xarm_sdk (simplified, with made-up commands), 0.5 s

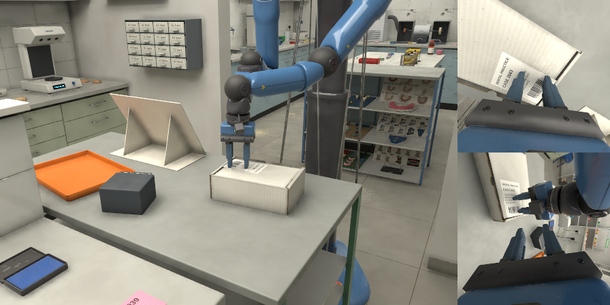R 477 -135 224, 81 16 -56, 55 11 83, 38. L 583 -77 92, 1 0 -100, 32 -95 0, 38. Base. Camera 1535 413 526, -82 -45 -35, -47 88 -2
right.set_servo_cartesian([476.9, -134.6, 223.8, 124.0, 0.0, 101.1])
right.set_gripper_position(339)
left.set_servo_cartesian([583.0, -77.1, 91.9, 179.8, -0.5, 19.0])
left.set_gripper_position(341)
base.move(0.0, 0.0, 0.0)

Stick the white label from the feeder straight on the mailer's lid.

right.set_servo_cartesian([478.3, -134.7, 223.2, 124.1, -0.1, 101.1])
left.set_servo_cartesian([567.3, -48.0, 137.8, 178.4, -2.4, 18.9])
left.set_gripper_position(344)
base.move(0.3, -0.2, 0.0)
